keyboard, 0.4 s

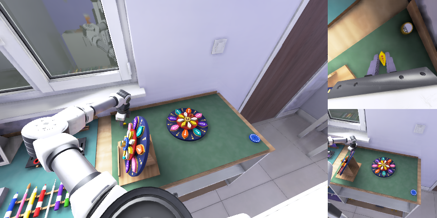R -268 647 522, -25 97 2, 4 -1 100, 19. Base. Camera 1437, 0 71 71, 100 0 0

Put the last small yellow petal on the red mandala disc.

> d76 r47 w9 e20 x10
